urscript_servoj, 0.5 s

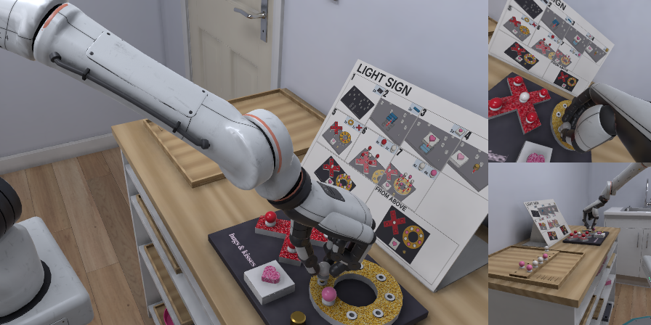R joints 49 8 111 23 37 -60, 496 -379 77, 0 0 -100, 93 -37 0, 12, tips 21 50 176, 33 83 178, 9 83 177, -14 61 80, -31 60 72. Torso joints 386. Base. Camera 51 -742 639, 51 67 -54, 79 -61 0
servoj([0.8573, 0.1311, 1.9424, 0.4011, 0.6405, -1.0539])
rq_move(233)
set_thumb([0.021, 0.050, 0.176])
set_index([0.033, 0.083, 0.178])
set_middle([0.009, 0.083, 0.177])
set_ring([-0.014, 0.061, 0.080])
set_little([-0.031, 0.060, 0.072])
set_torso([0.386])
set_base([0.000, 0.000, 0.0000])

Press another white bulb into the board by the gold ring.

servoj([0.8564, 0.1336, 1.9465, 0.4078, 0.6328, -1.0570])
rq_move(255)
set_thumb([0.022, 0.068, 0.170])
set_index([0.031, 0.073, 0.174])
set_middle([0.009, 0.075, 0.174])
